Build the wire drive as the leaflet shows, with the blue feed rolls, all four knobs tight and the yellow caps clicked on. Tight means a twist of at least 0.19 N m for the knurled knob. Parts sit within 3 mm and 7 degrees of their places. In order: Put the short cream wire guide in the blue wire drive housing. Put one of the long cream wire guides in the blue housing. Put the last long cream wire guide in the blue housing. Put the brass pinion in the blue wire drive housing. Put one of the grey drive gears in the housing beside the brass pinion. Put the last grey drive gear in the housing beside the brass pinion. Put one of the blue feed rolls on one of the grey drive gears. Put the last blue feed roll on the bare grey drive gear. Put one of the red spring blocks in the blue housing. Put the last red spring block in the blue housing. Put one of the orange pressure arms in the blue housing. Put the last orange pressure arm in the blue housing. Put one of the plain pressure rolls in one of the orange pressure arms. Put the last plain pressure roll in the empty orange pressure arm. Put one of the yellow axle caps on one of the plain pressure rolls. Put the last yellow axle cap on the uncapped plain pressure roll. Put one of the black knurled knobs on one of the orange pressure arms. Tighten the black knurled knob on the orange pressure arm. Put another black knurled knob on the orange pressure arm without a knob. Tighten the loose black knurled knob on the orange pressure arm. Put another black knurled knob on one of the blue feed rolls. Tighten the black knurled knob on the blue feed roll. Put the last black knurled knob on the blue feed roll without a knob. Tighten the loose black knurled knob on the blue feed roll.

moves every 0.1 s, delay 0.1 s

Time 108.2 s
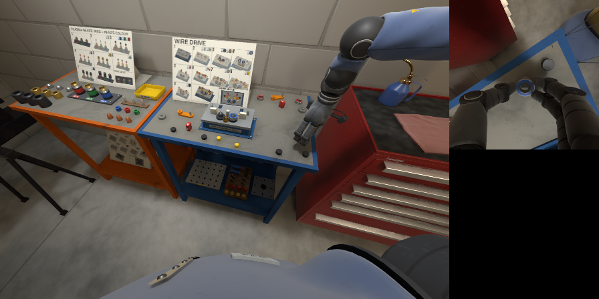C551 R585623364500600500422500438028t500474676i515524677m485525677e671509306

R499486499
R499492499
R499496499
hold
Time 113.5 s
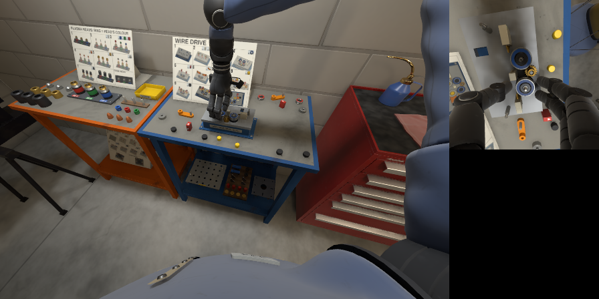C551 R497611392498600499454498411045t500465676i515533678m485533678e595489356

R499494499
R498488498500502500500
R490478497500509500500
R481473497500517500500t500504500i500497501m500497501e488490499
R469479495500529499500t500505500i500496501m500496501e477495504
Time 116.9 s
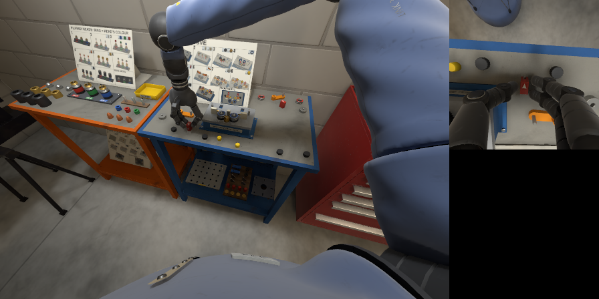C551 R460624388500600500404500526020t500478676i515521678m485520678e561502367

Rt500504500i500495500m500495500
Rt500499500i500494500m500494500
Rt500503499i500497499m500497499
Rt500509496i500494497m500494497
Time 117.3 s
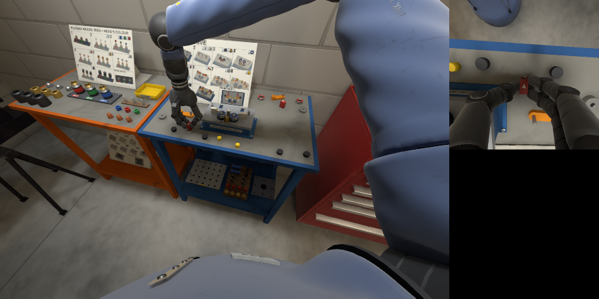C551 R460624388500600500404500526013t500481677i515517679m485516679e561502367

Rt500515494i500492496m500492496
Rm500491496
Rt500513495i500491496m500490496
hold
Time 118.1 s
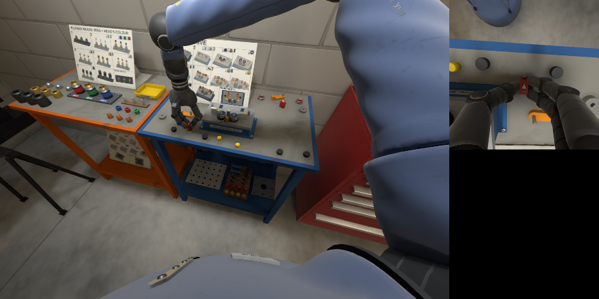C551 R460624388500600500404500526010t500482676i515516678m485515678e561502367

R499481498e498488496
R497477498
R496476498
R498482499
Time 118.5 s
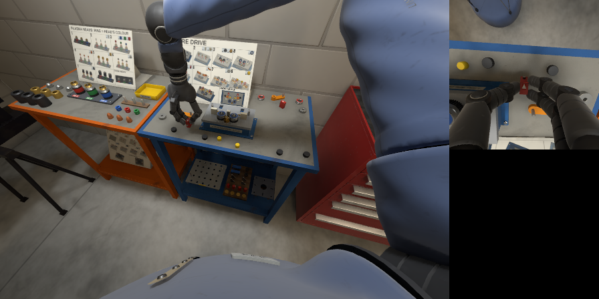C551 R460617387500600500404500526010t500482676i515516678m485515678e561497366

R499486501
R499492500
hold
R499499499
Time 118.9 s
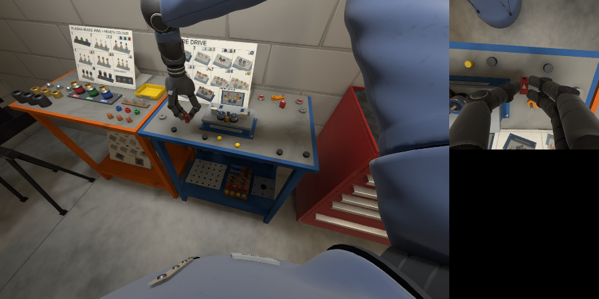C551 R459612388500600500404500526010t500482676i515516678m485515678e562495364

hold
hold
hold
R506494501500500499500e500488494
R514488503e505476488
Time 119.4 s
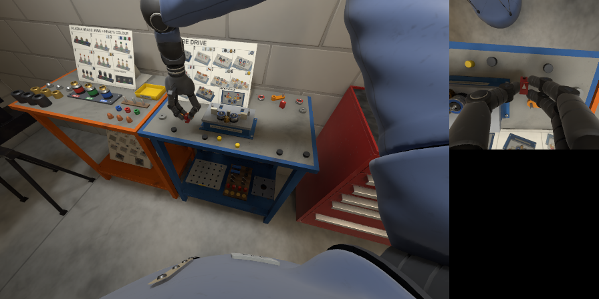C551 R459611388500600500404500526010t500482676i515516678m485515678e562495364

R527478508499500499500e517475487
R540472512498500498500e529481488
R550471514498500498500e536484488
R555475515497500498500e537487488
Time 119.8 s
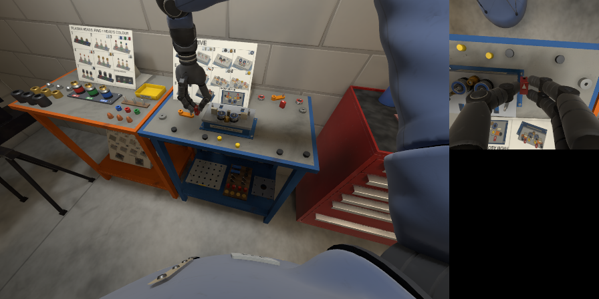C551 R471604391502600499404502526010t500482676i515516678m485515678e569484359

R557485516497500497500e535493491
R556496517497500497500e531499493
R556501516497500496500e528500493
R555501515497501497500e521489488
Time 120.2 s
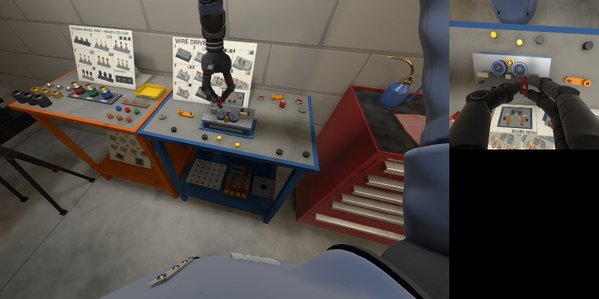C551 R498598399505600494404506526010t500482676i515516678m485515678e585480354

R549503512498501497500e516487488
R541508508499500497500e514497494
R529516506e512509502
R518521504e507513506
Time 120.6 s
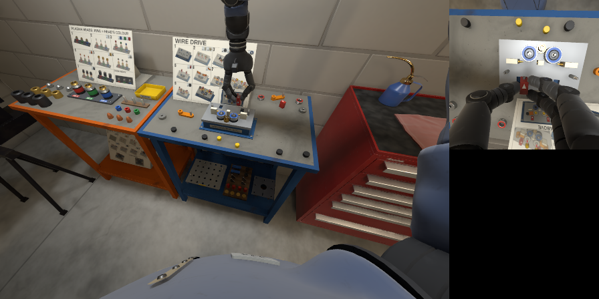C551 R518600404508599491404510526010t500482676i515516678m485515678e594477350

R507517501500500499500
R500510499
R498503498
hold
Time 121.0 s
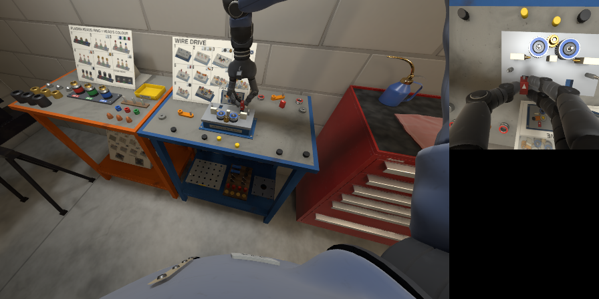C551 R520607405508599491404511526010t500482676i515516678m485515678e595481351

hold
hold
R499501499
R499502499
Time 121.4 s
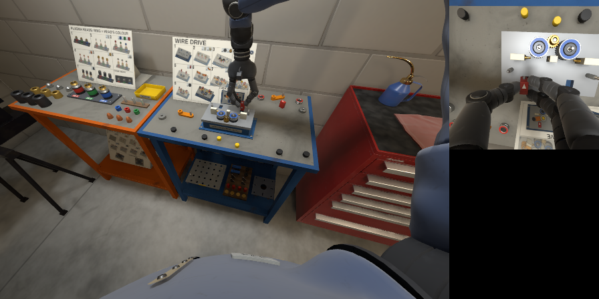C551 R521607405509599491404511526010t500482676i515516678m485515678e596481351

R499502499
R499501499
R498500500
R497499500
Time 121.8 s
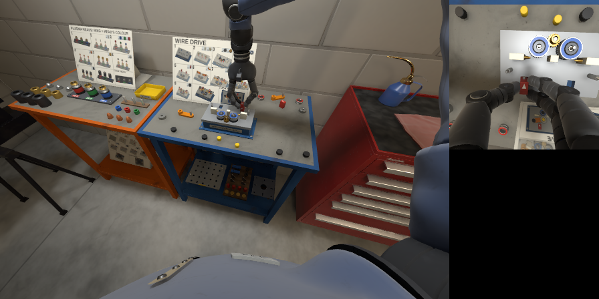C551 R521609405509599491404511526010t500482676i515516678m485515678e596482352

R497499501
R497500501
R499500499501500502500
R501501497503500504500
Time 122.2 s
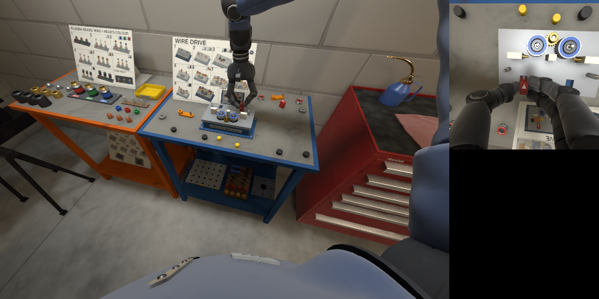C551 R520609406509599491404511526010t500482676i515516678m485515678e595482352

R502502496505500505500
R501503496506500505500
R500502497505500505500
R499502497504500504500
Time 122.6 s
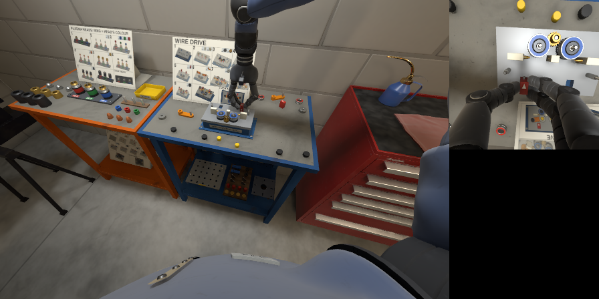C551 R520611405502600498404502527010t500482676i515516678m485515678e603484350

R500502497503500503500
R500502498502500502500
hold
hold
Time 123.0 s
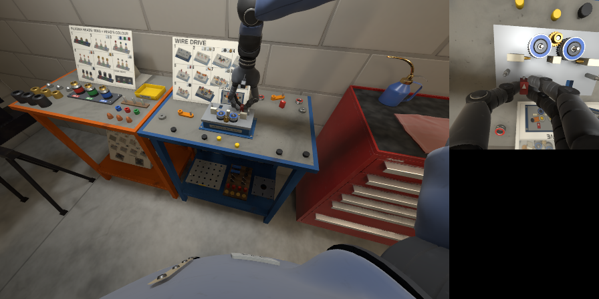C551 R521612404498600501404498527010t500482676i515516678m485515678e609486349

hold
R499499499t500509497i500493498m500492497
Rt500503499i500498499m500497499
Rt500499500i500501500m500501500
Rt500498500i500502500m500502500
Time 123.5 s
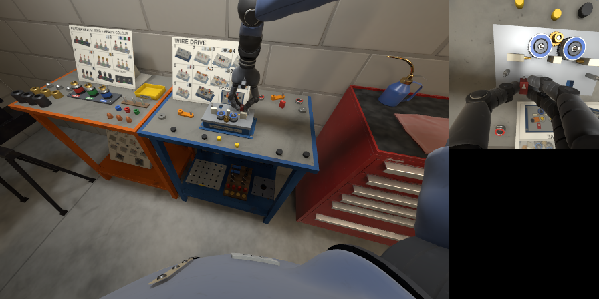C551 R521612404498600501404498527012t500482676i515516678m485516678e609486349

Rt500497500i500503500m500503500
Rt500496500i500504500m500504500
Rt500493500i500507500m500508500
Rt500495500i500506500
hold
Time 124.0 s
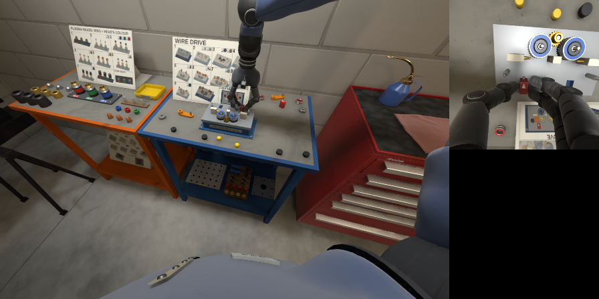C551 R521612404498600501404498527021t500476676i515521678m485520678e609486349

Ri500502500
hold
Ri500501500
hold
Rt500499500
hold
R499498498
R499495498
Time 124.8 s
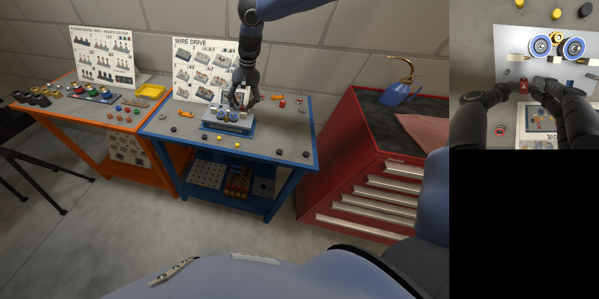C551 R521612404498600501404498527030t500473676i515525678m485525678e609486349

R500491499e501495497
R504482501500498500500
R510475504500494500500t500497500i500503500m500503500
R522478509500489500500
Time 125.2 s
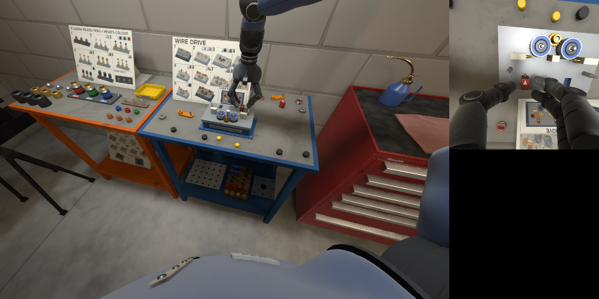C551 R522607405498600501403497525030t500473676i515526678m485525678e610483347

R534486515500483499500m500503500
R545493520500478499500e523509493
R552496524500475499500
R555498525500474499500
